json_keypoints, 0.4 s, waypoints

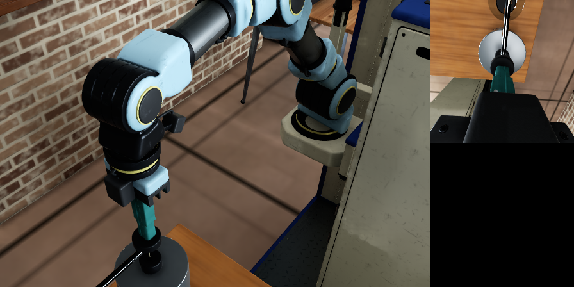R 767 -111 291, 0 0 -100, 0 -100 0, 0. Camera 1012 223 820, -58 -47 -67, -63 77 0
{"arm": {"points": [767.5, -110.5, 410.5, 767.2, -100.5, 290.5, 767.2, -120.5, 290.5]}}

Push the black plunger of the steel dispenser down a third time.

{"arm": {"points": [766.7, -108.9, 450.0, 766.4, -77.4, 329.9, 766.3, -140.6, 330.0]}}
